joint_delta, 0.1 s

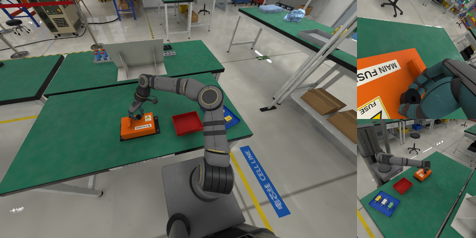R joints 21 59 72 80 -22 63 -71, 458 263 80, 1 -1 -100, -34 94 -1, 23, tips 15 20 104, 18 56 105, 3 57 106. Torso joints 460. Base. Head -14 54. Camera 11 141 622, 57 -14 -81, -24 -97 0

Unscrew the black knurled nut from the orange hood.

R414568502350480683338485t499527490i499483494m500491497 B500500500 E500500
